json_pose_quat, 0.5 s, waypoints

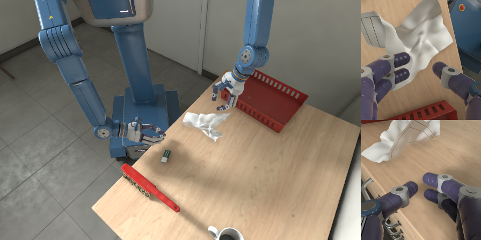R 503 120 58, 0 91 -40, 99 5 13, 6, tips 0 -12 145, 12 11 147, -12 11 147. L 462 365 181, -6 -35 -93, -89 -40 21, 28, tips 0 23 145, 12 -22 147, -12 -22 146. Camera 996 153 799, -60 6 -80, 13 99 -2
{"right": {"position": [0.503, 0.120, 0.058], "rotation": [0.357, -0.550, -0.632, -0.413], "gripper": 0.006, "thumb": [0.000, -0.012, 0.145], "index": [0.012, 0.011, 0.147], "middle": [-0.012, 0.011, 0.147]}, "left": {"position": [0.462, 0.365, 0.181], "rotation": [0.169, 0.835, -0.519, 0.068], "gripper": 0.028, "thumb": [0.000, 0.023, 0.145], "index": [0.012, -0.022, 0.147], "middle": [-0.012, -0.022, 0.146]}}

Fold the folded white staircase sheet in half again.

{"right": {"thumb": [0.000, -0.012, 0.146], "middle": [-0.012, 0.011, 0.146]}, "left": {"position": [0.446, 0.305, 0.161], "rotation": [0.151, 0.645, -0.744, 0.088], "gripper": 0.029, "thumb": [0.000, 0.024, 0.145], "index": [0.012, -0.022, 0.146]}}
